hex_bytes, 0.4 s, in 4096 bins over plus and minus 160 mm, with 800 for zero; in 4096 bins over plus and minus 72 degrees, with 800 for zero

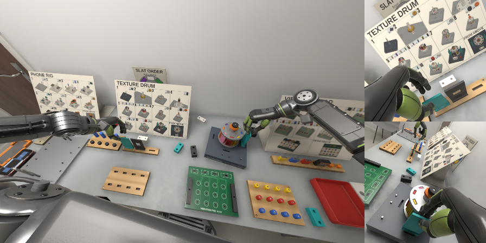R 318 459 341, -15 98 -16, -93 -8 36, 0, tips 15 38 124, 24 52 125, 7 53 125, -11 43 56, -22 42 51. L -290 470 331, 14 99 -3, -14 -1 -99, 25, tips 15 -27 124, 24 -67 125, 6 -67 125, -10 -40 66, -21 -39 60. Base. Camera 610, 0 75 66, 100 0 0

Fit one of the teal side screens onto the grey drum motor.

7F07EB81E7F47F182CFFF80D800801800800800800800800800800800800800800800800800800800800BC2800800800800800800800800800800800800800800800800800800
